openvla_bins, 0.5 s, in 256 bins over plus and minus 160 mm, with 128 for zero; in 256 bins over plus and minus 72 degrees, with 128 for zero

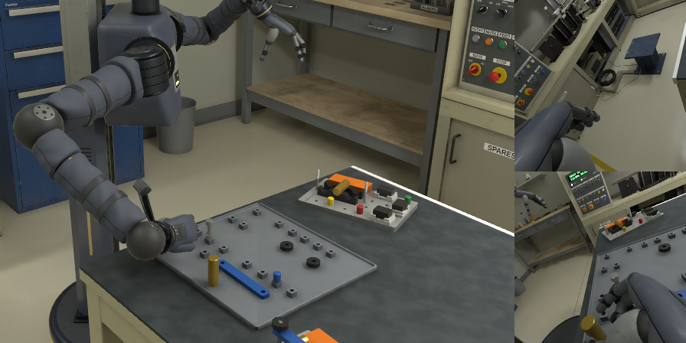R -194 123 1523, -40 13 91, 90 -16 42, 21, tips 15 22 124, 15 72 126, 7 44 74, -10 40 66, -21 39 60. L 76 -346 2133, -3 91 40, -100 -2 -4, 96, tips 15 12 123, 21 -106 124, 4 -106 125, -12 -107 122, -28 -104 102. Base. Camera 802, 3 -91 -41

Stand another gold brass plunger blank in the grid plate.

124 133 138 128 128 128 55 128 128 128 128 128 128 128 128 128 128 128 128 128 128 128 128 128 128 128 128 128 255 128 128 128 128 128 128 128 128 128 128 128 128 128 128 128 128 128 128
